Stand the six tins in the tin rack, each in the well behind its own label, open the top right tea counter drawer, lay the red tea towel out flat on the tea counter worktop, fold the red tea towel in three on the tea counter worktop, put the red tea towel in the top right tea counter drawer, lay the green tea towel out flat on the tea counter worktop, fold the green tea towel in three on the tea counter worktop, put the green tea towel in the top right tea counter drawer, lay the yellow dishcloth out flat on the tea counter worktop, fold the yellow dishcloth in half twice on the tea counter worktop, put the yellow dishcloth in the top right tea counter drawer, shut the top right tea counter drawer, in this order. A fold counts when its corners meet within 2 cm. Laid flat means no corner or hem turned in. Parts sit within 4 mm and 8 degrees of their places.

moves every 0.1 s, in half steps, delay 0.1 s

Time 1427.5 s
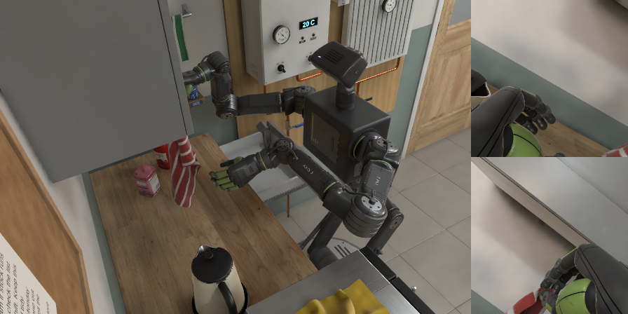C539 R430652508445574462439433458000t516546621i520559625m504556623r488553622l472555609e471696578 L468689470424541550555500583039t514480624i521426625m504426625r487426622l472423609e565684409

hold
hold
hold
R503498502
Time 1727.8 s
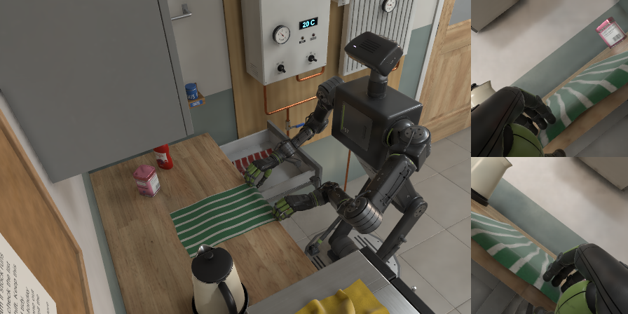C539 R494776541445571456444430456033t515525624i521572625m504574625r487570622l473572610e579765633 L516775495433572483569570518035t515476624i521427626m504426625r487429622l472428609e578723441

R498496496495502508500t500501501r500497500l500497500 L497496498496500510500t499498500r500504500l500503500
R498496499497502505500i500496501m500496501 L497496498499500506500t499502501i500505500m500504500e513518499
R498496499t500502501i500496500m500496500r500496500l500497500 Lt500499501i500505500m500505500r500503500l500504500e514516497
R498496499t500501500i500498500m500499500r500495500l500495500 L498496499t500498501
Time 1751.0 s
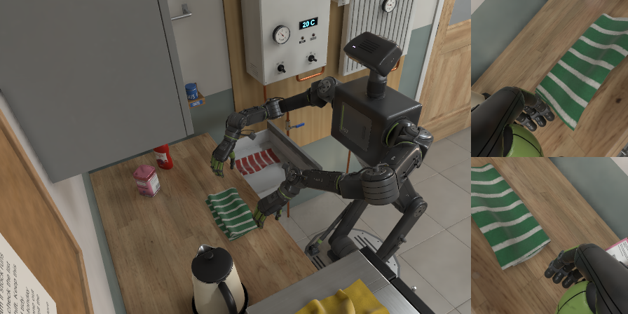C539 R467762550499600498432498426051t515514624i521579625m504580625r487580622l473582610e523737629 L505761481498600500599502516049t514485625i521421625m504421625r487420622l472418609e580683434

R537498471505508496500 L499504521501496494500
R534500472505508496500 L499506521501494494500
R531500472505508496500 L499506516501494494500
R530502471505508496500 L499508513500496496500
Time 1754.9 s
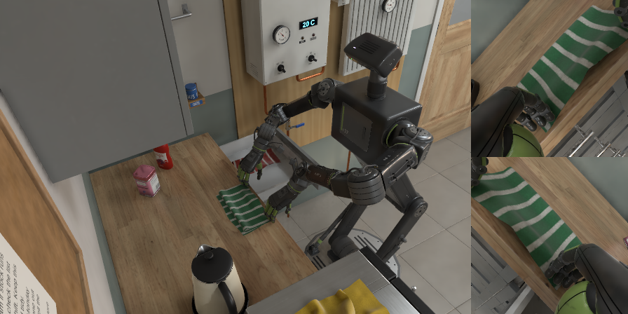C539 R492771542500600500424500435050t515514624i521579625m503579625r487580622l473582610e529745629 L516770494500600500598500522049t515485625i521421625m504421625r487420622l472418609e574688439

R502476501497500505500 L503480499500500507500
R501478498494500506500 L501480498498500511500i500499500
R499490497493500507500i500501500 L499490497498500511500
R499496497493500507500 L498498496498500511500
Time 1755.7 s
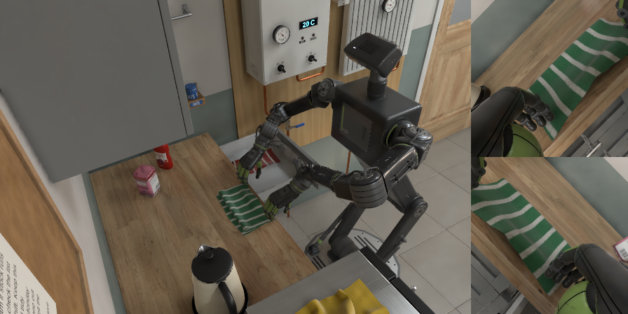C539 R491768541491599492424488436051t515514624i521579625m504580626r487580622l473582610e532745632 L514767493488599497597513522049t515485625i521421625m504421625r487420622l472418609e575690437

R496498495493500507500 L495498497498500511500
R497498493493500507500 L496500495499498509500
R498500496495502508500 L496500495499498509500
R499502497495502508500 L498502496496500510500
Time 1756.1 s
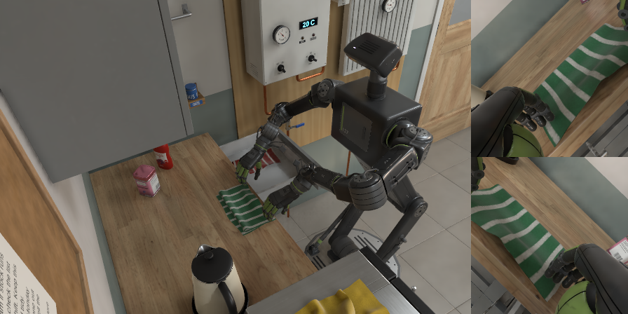C539 R490768540485598487425480437051t515514624i521579625m504580626r487580622l473582610e534746633 L512767492481598496595520523049t515485625i521421625m504421625r487420622l472418609e576692437

R499506497494500506500 L499506497496500510500e495508504
R501516498494500506500 L498516499497500508500
R500524500496500507500 L498522499499500506500
R501518498 L501516498500500504500
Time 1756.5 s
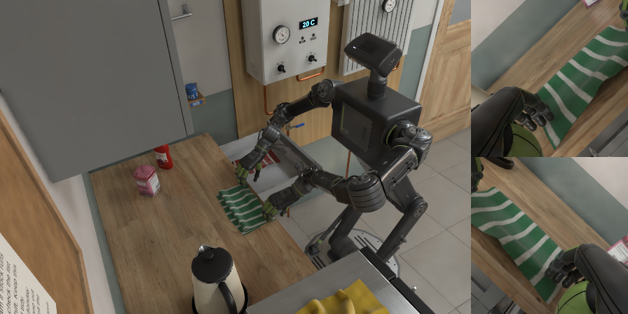C539 R489771540480596483426474438051t515514624i521579625m504580626r487580622l473582610e538748635 L511770491475597494594526522049t515485625i521421625m504421625r487420622l472418609e575696437

L503504499
hold
hold
Rm499499499 L503502499
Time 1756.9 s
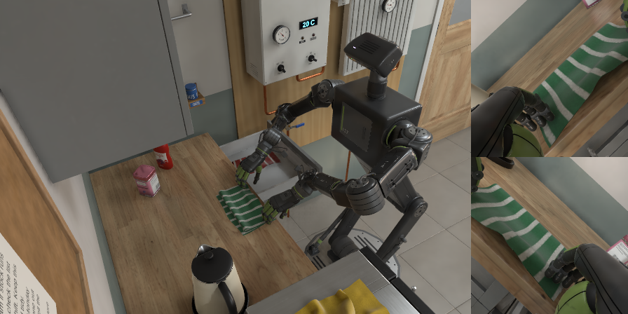C539 R489773539479596483426473438051t515514624i521579625m504580626r487580622l473582610e538749635 L511771491473596494594527522050t515485625i521421625m504421625r487420622l472418609e575696437

R501500498
L503502499
R503500499
R506500501498502503500 L506502501498500503500
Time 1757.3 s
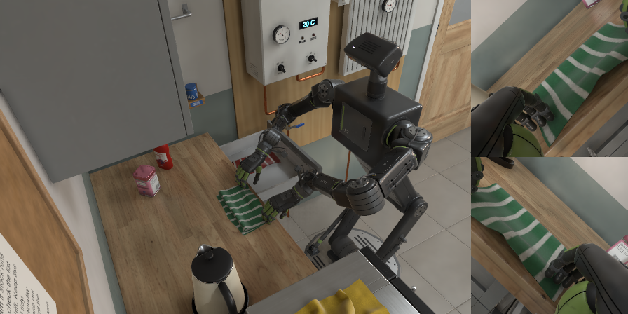C539 R489773539479596483426473438050t515514624i521579625m503579625r487580622l473582610e538749635 L511772491473596494593528522050t515485625i521421625m504420625r487420622l472418609e575697437

R510500504494502506500 L511504505499500506500
R511500505493500507500m501500501 L513504506499500509500m500501501
R511500505495500508500 L514504504499498509500
R511502505496500507500 L514504504497498508500
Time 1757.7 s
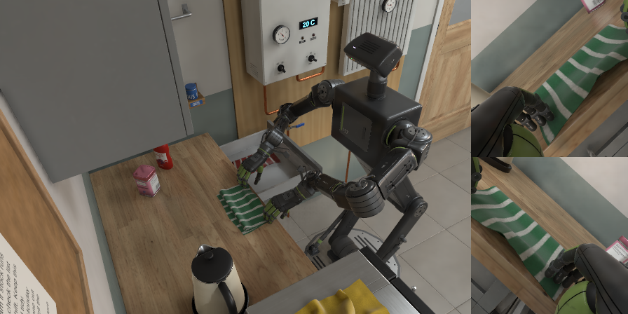C539 R490773540474594479427466440051t515514624i521579625m504580626r487580622l473582610e542750637 L512772492467594492591534522050t515485625i521421625m504419626r487420622l472418609e575700437

R510502504494502506500 L513504506497500508500
R510502504493502507500m500499500 L511504505497500508500m500503499e496508502
R511502502495500508500 L512504503497500508500e496512507
R511502505496500507500 L513504506499500509500m500504499e497514505
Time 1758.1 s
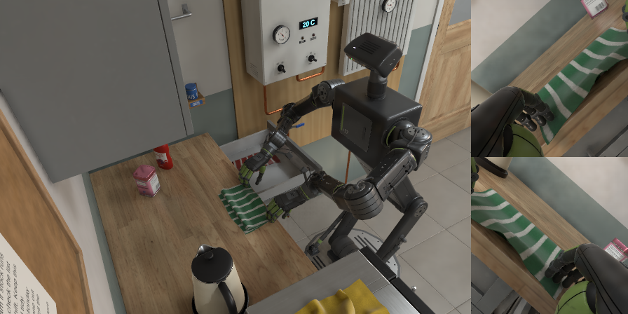C539 R492774541469592475429460442051t515514624i521579625m504580626r487580622l473582610e546751640 L514773493461592490589540522050t515485625i521421625m504420625r487420622l472418609e574702438

R511502505494500506500 L513504506499500509500
R511502505493500507500 L514502504497500508500
R510502504495502508500m500498499 L513502506497500508500
R510502504496502507500 L513504506499498509500
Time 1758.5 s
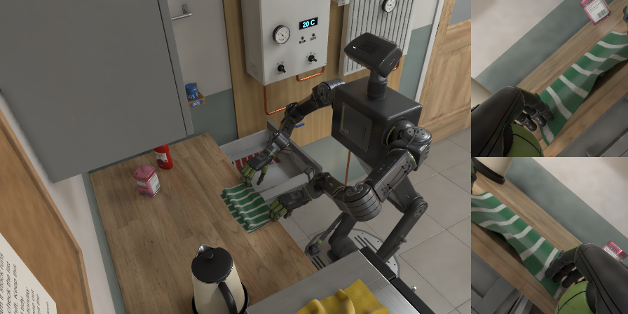C539 R493775542464589471431454444051t515514624i521579625m504580625r487580622l473582610e551753641 L516773494455589489586546521049t515485625i521421625m504421625r487420622l472418609e574706439

R510502504494500506500 L511504505498498511500
R510502504493500507500 L511504505496500510500m500502500
R510502504495500508500 L511502505497500508500e503524502
R508500503m499499500 Lm500502500
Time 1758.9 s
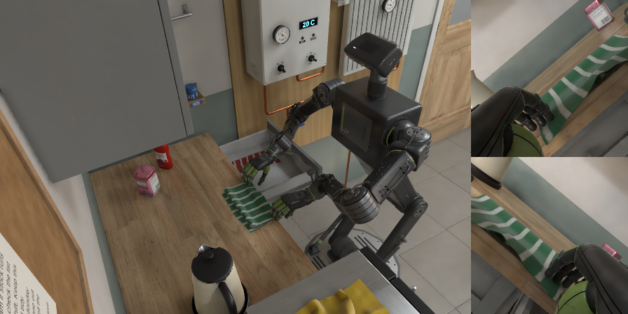C539 R495775542459585467434448447050t515514624i521579625m504579625r487580622l473582610e557754643 L518774495449585487583552521049t515485625i521421625m504421625r487420622l472418609e573710440

L506500499
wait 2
R503498499
Rm500500501
Le493492507
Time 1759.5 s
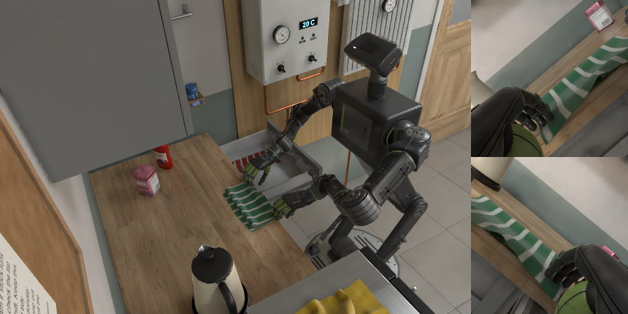C539 R495775543459585467434447447050t515514624i521579625m503579625r487580622l473582610e557754643 L518774495449585487582553521049t515485625i521421625m504421625r487420622l472418609e574711440

Le482474514
Rm501500500 Le472458522
Lm500501500e470458529
hold
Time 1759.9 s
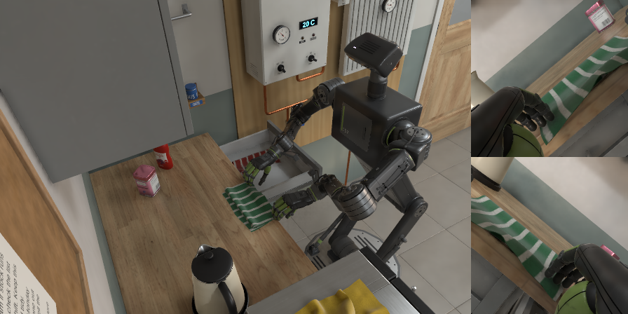C539 R495775543459585467434447447051t515514624i521579625m504579626r487580622l473582610e557754643 L518774495449585487582553521049t515485625i521421625m504421625r487420622l472418609e569704444

L501500498
hold
L501500498500500500500
hold
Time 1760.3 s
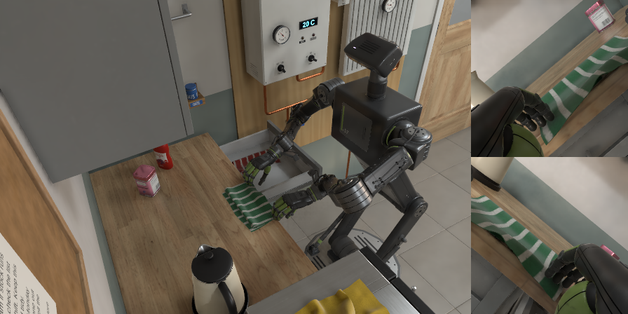C539 R495775543459585467434447447051t515514624i521579625m504579626r487580622l473582610e557754643 L518774495449585487582553521050t515485625i521421625m504421625r487420622l472418609e568703445

Rm500499499r500497500l500497499 Lr500503500l501503500
R499500497495502504500t500506500i500497500m500498499r500494500l500494499 L500500500499500506500t501494499i500502500m500502500r500506500l501506500
R499502497491502511500t500504500m500496500r500497500l500499500 L500502500497500512500t500497500i500503500m500503500r500503500l500502500e503526499
R499502497489500514500t500507499i500497500m500498500r500497500l500497500e534516495 L498502499497500517500t501492499i500504500r500504500l500504500
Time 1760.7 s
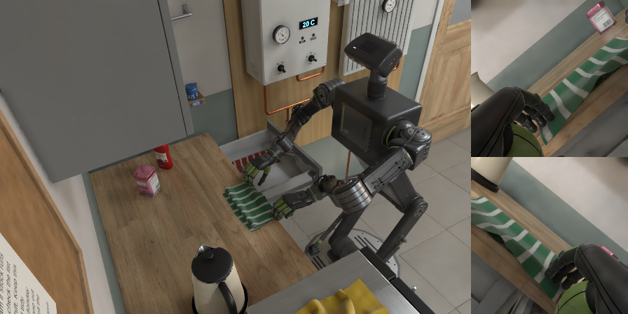C539 R495775542456582464435443449045t515518624i521577625m504578625r487575622l473578609e561756642 L518774495445582486580557520045t515482624i521422625m504422625r487425622l473422609e568705445

R499502497489500514500t500502500i500497500m500497500r500499500l500499500 L498502499496500518500t500499500m500503500r500501500l500501500e507536497
R499502497490500513500t500506500i500497500m500499500r500496500l500496500 L498502499496500518500t500494499i500503500r500503500l500504500
R499502497492500514500t500501500i500497500m500497500 L498502499497500517500t500499500i500503500m500503500r500503500e509538501
R499500497492500514500t500502500i500496500m500496500 L498500499496500514500i500504500m500505500
